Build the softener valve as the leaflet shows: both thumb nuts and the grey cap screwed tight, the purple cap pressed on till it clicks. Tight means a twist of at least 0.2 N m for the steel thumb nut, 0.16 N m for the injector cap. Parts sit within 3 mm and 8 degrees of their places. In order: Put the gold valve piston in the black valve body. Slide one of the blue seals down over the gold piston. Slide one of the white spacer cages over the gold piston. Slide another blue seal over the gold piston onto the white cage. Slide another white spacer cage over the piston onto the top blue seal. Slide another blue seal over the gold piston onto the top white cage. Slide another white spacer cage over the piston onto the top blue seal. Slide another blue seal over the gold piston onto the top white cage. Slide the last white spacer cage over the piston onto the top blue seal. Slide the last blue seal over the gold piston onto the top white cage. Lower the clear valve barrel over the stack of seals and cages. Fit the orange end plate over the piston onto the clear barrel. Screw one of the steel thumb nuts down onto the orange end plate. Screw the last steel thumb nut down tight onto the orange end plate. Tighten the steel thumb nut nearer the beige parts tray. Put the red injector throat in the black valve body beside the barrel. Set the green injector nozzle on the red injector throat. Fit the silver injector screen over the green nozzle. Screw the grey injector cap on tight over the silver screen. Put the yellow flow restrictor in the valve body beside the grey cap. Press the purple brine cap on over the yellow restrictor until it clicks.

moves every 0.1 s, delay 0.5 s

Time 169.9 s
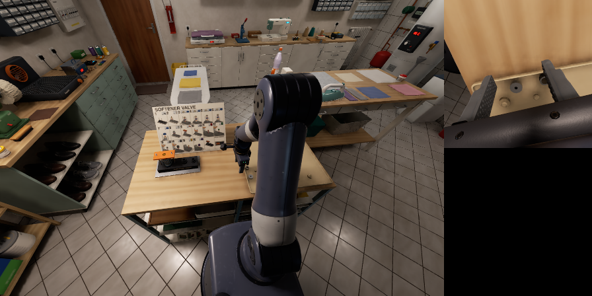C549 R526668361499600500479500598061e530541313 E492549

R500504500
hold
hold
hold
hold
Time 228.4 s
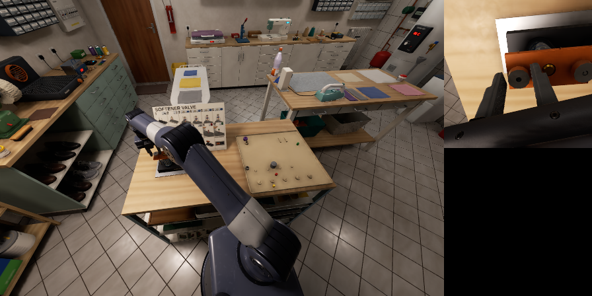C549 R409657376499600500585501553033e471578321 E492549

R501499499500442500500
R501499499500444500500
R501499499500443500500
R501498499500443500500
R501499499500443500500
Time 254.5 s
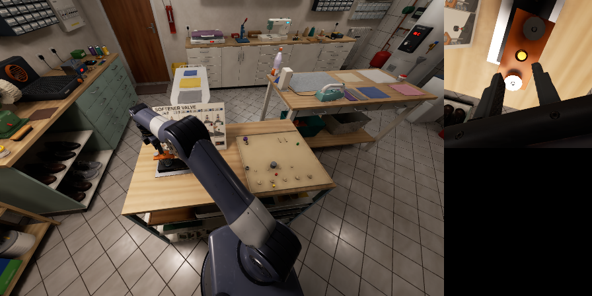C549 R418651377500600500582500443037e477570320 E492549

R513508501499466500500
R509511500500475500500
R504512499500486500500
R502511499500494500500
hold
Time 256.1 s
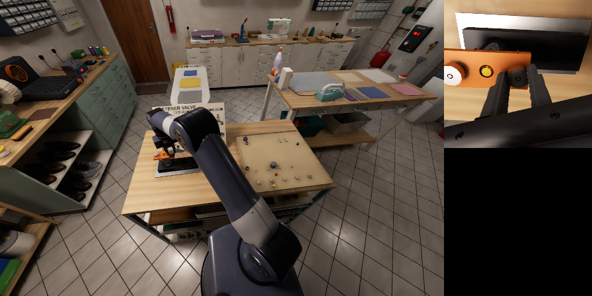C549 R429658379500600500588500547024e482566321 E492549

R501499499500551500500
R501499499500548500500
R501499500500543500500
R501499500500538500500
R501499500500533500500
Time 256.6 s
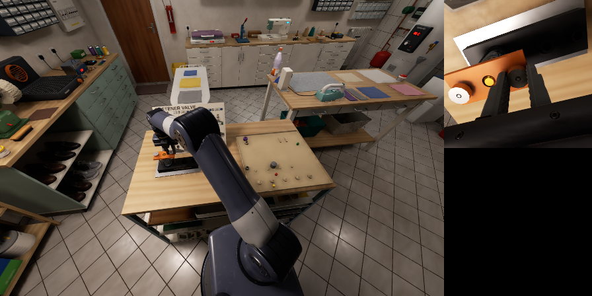C549 R429658379499600500600501492024e482566321 E492549

R501499500500527500500
R500499499500520500500
hold
R500499500500503500500
hold
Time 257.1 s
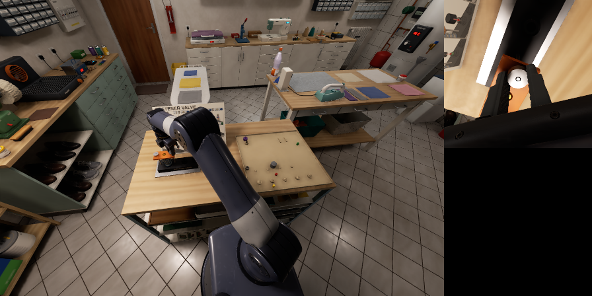C549 R429658379499600500567500426025e482566321 E492549

R501499500
R501499499500500500500
hold
hold
hold
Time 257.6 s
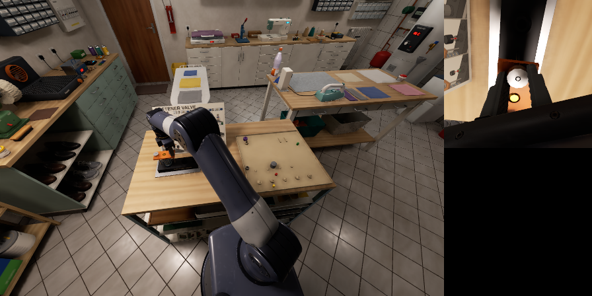C549 R429658378500600500553500415025e482566321 E492549

R501499499500500500514
R501499500500500500510
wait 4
R502497499
R502489499
R504480499501501501500
R514475498501500501500
R526474496500499500500
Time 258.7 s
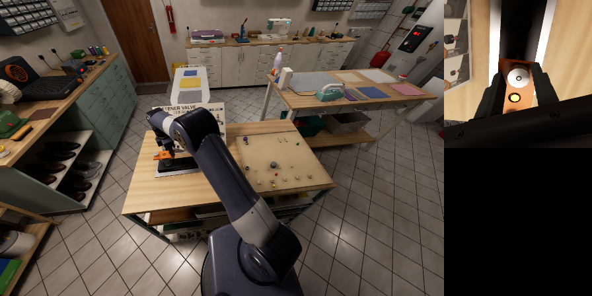C549 R429658379500600500553500415035e482566321 E492549

R543482495499497500500
R556493494499496500500
R561501493500494500500
R563506493500493500500
R563510493500493499500
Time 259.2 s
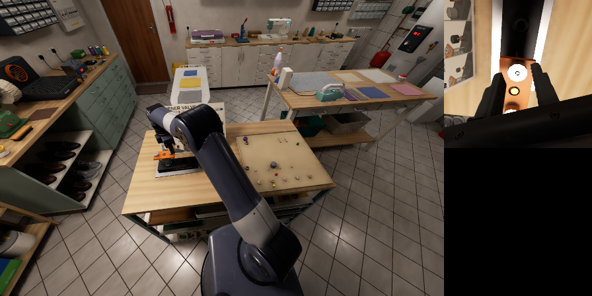C549 R433650378499600501553501415035e487559318 E492549

R564511493500492499500
R562510493500492500500
R563510492500491500500
R562510492500491499500
R562511493500491499500
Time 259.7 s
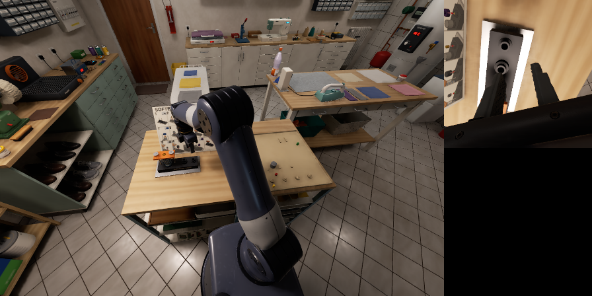C549 R464649375499600500562501421035e504546313 E492549

R562511494500491500500
R563511493500491500500
R562511493500491499500
R562511493500491499500
R562511494500491499500
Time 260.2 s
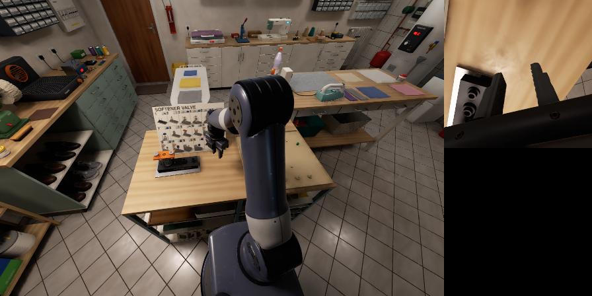C549 R498655372499600500574501432035e519541310 E492549

R562511494500491499500
R561512494500492500500
R561513493500493500500
R557515494500494499500
R551518495500495499500
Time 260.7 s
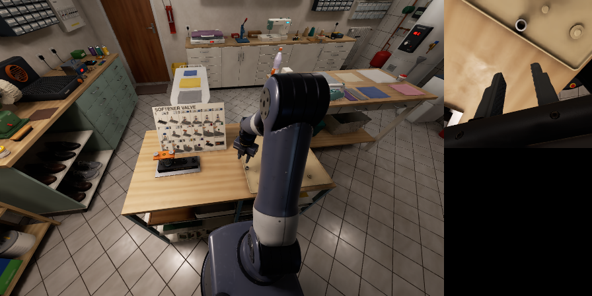C549 R533662368499600500584501446035e534541311 E492549

R542522497500496499500
R529522498
R515519499500499499500
R505515499
R501508500
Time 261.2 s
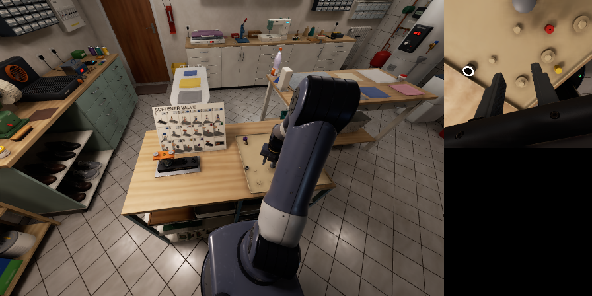C549 R565670364499600500591501459035e550545315 E492549

R500502500
hold
hold
hold
hold
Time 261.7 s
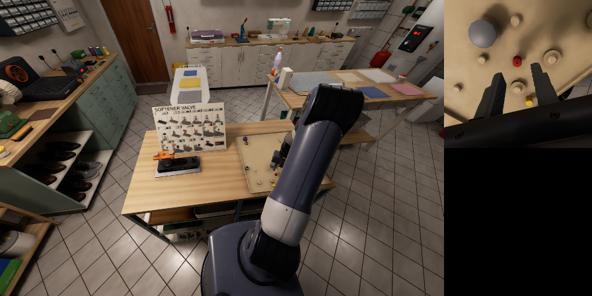C549 R576680363500600500592500462035e556551321 E492549

R499500499
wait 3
R500506500500500500490
R500512501
R500514501
R500514500
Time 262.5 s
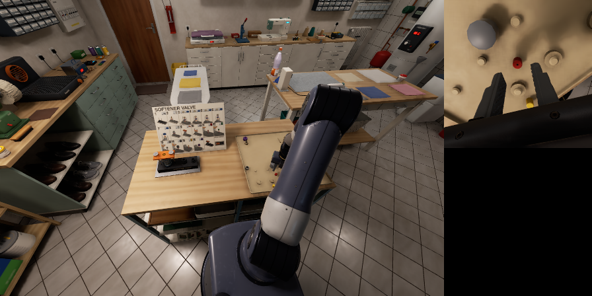C549 R576680364500600500592500462035e556551321 E492549

R500512499
R500508500
hold
hold
hold
R500500499500500500481
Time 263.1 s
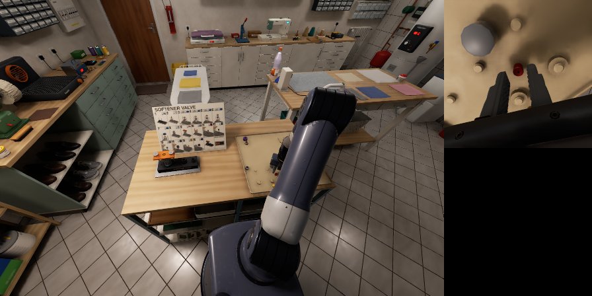C549 R576687364500600500592500462025e558556325 E492549

hold
hold
hold
hold
hold
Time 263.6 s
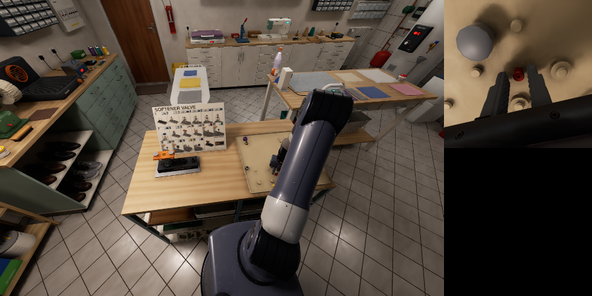C549 R576688364500600500592500462023e558556326 E492549

R500494500
R500484499
R495473500
R487466501500499500500
R473466502500494500500
R457471504500488500500
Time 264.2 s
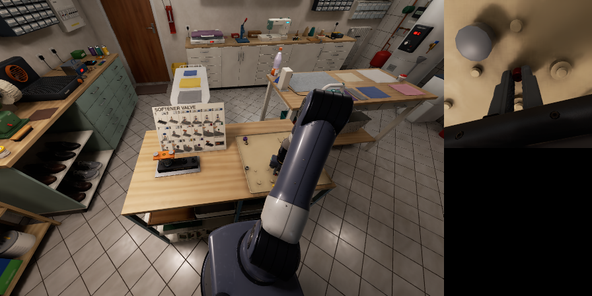C549 R576688364500600500592500462012e558556325 E492549

R445478506500483500500
R439486507500479501500
R438491507500476501500
R437493507500474501500
R437494507500472501500
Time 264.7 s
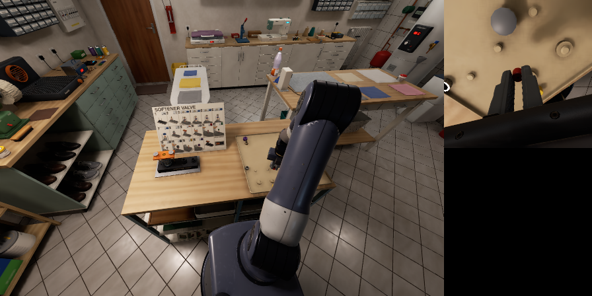C549 R564671366501600500596499470012e547546317 E492549

R436494508500470501500
R437494508500469501500
R437495507500468501500
R436495508500468501500
R436494508500469501500
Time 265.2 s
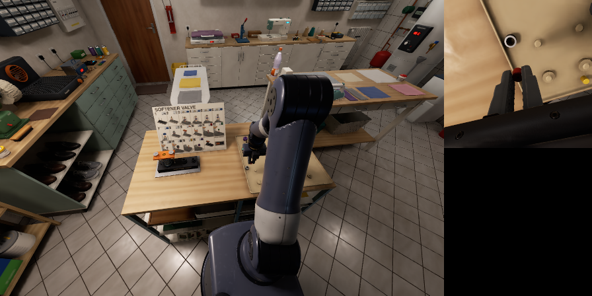C549 R530666370501600500599499516012e530543315 E492549

R437494508500470501500
R436494508500470501500
R436495508500471501500
R437495508500473501500
R439497507500477501500
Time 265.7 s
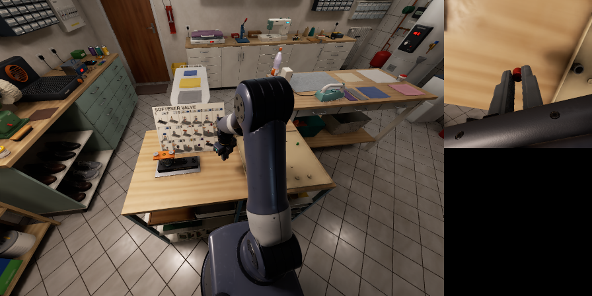C549 R495663374500600500573500569012e514545316 E492549

R443501507500481501500
R451507506500485500500
R463513504500489500500
R476515503500493501500
R489515501
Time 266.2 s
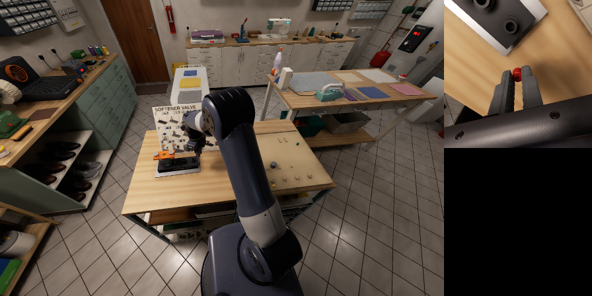C549 R460660378500600500529500596012e498554319 E492549

R498511500
hold
hold
hold
hold
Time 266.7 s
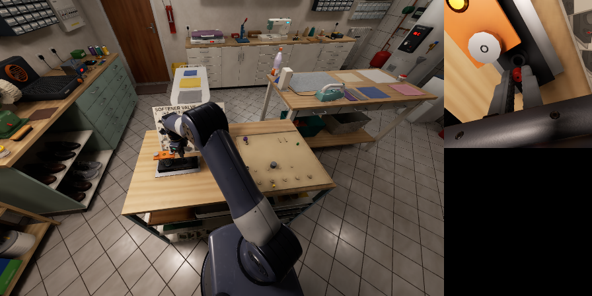C549 R441667381500600499510501599012e487565324 E492549

hold
R503499499
hold
hold
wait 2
R502501499
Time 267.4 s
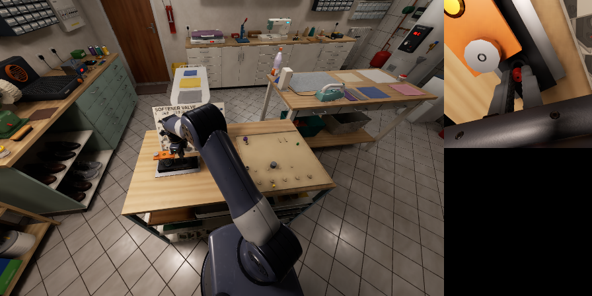C549 R442668381500600500511500599012e487565324 E492549

R502503499
R502504499
R502505499
R502504499
R502504499
R502504499
R501504499
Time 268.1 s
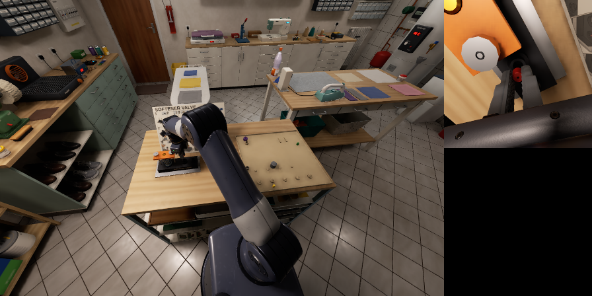C549 R442669381499600500511500599012e486566324 E492549

R501503499
R501503499
R501502499
R501501499
R501501499
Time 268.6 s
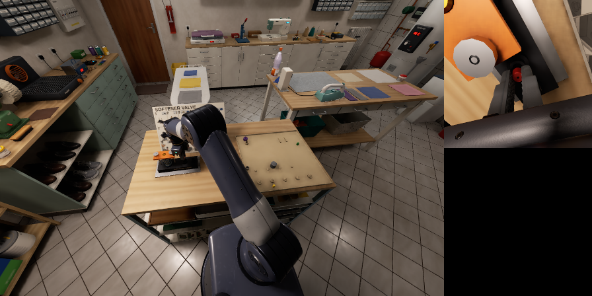C549 R442672380500600500511500599012e486567325 E492549

R501502499
R501502499
R502502499
R502501499
hold
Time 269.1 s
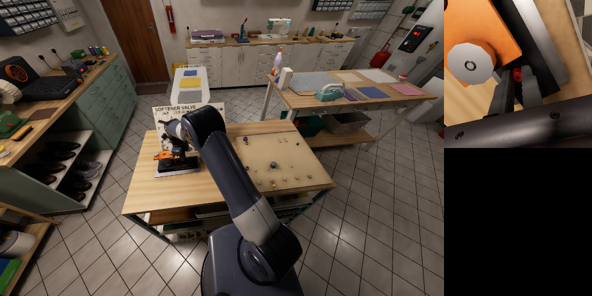C549 R442674380499600500511500599012e486568325 E492549

hold
R501500499500500500515
R501500499500500500513
hold
hold
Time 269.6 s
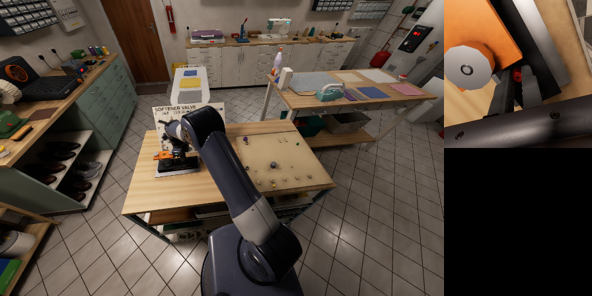C549 R442675380499600500511500599012e485568326 E492549

R502494500
R504484500
R512476502
R526473505500499500500
R542476509500498499500
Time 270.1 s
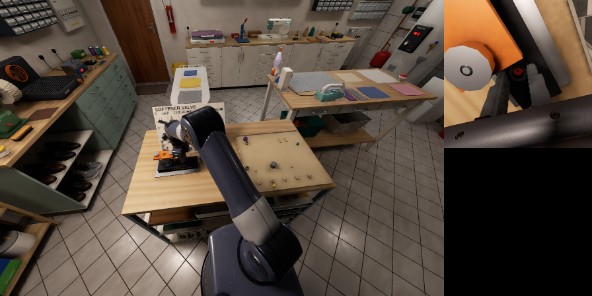C549 R442675380499600500511500599025e485568326 E492549

R556483511500497498500
R562492513500496498500
R565497514500495498500
R565500514500494498500
R564501513500494498500
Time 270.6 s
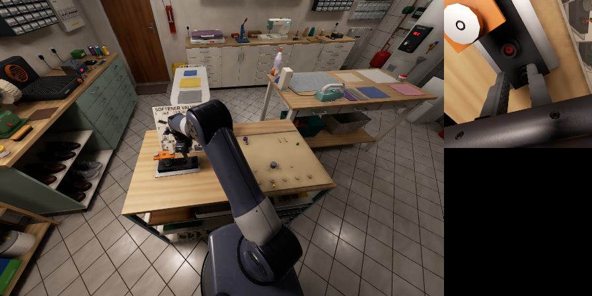C549 R453664383500600500509500600025e493560324 E492549

R564502513500494497500
R564502514500494497500
R564502514500494497500
R564501514501493497500
R563501514501493497500
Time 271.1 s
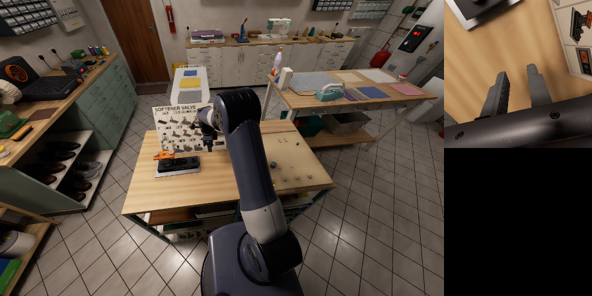C549 R488663391503600500499500600025e510555326 E492549

R565502514500493497500
R564502514501493496500
R565501514501493496500
R564501514501493497500
R563502514501493497500
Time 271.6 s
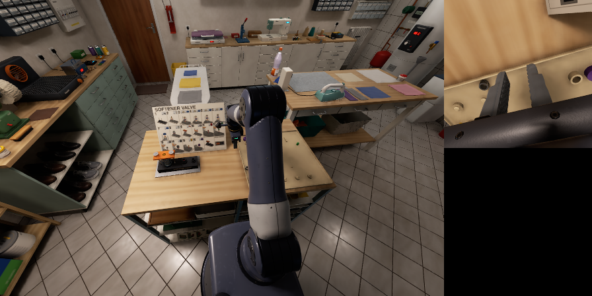C549 R523664399508600501487500599025e525555330 E492549

R564502514501493497500
R564501514501493497500
R563501514502493497500
R564502515502494497500
R564502515501494497500
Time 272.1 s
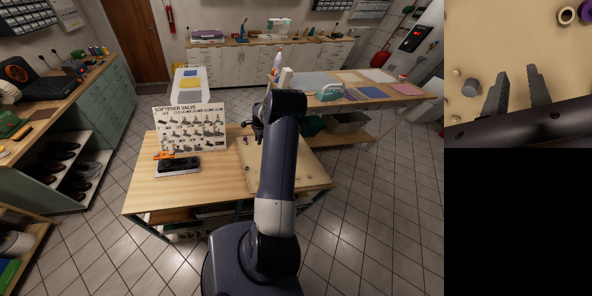C549 R559666407514599504473500596025e541561335 E492549

R562502514501495498500
R562504514502495498500
R558508513502496498500
R551512512501497498500
R540516510501498499500
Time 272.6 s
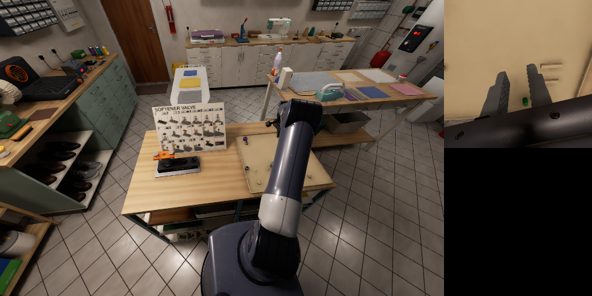C549 R594667415518598507461500592025e558573339 E492549

R526518506501498499500
R512516502
R503511500
R500505500
hold
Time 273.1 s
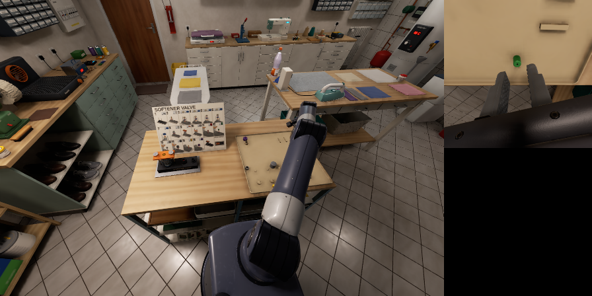C549 R624673422519598510455500589025e573597344 E492549

hold
hold
hold
R498498499
R497498499
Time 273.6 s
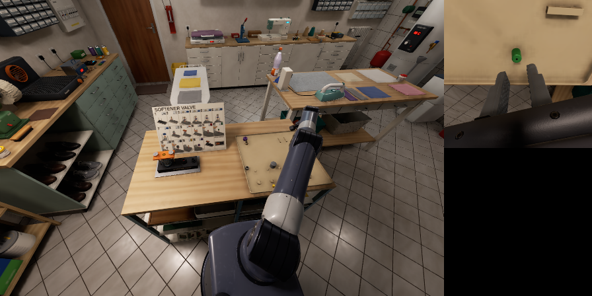C549 R628678423520597511454500589025e575605344 E492549

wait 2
R500499499
hold
R500502498500502500500
R500508498500504500500
R500513499500505500500
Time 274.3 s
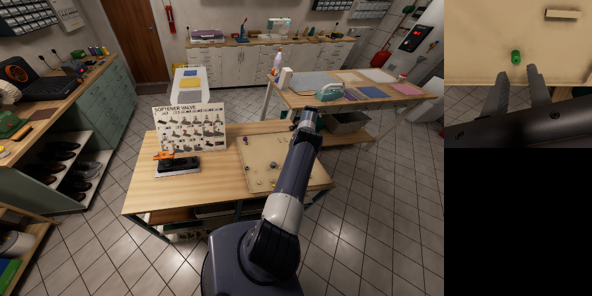C549 R627678423520597511454500589025e575604344 E492549

R499515499500505500500
R499513499500504500500
R500510499
R500507499
R500503499
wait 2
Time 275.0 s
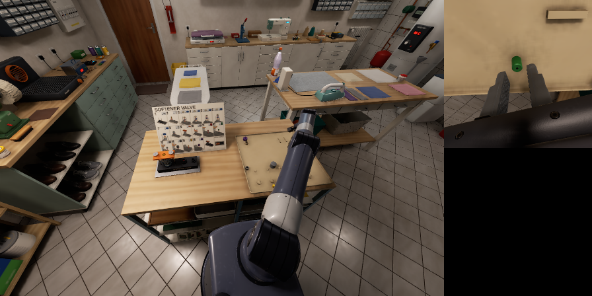C549 R627684423521597509461500592025e575610345 E492549

R499498499500500500481
hold
R500499499
hold
R500498498
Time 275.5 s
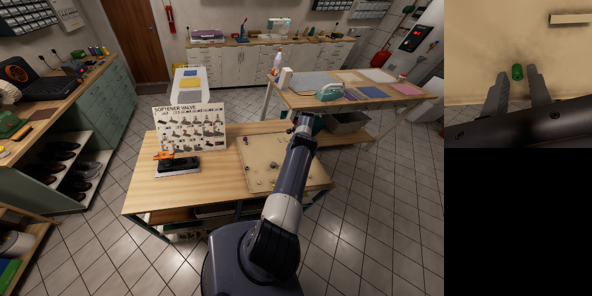C549 R627687423521597509461500592025e575612346 E492549

R500490498
R499480499
R492470497
R483464495
R467467492500502500500
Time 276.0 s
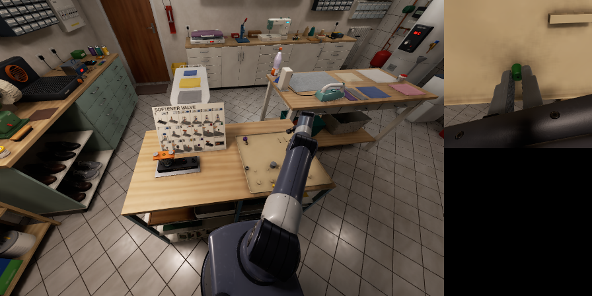C549 R627687423521597509461500592012e575612346 E492549

R451474488500503500500
R441481485500503500500
R440488484500504500500
R438493484499504500500
R438495484499504500500
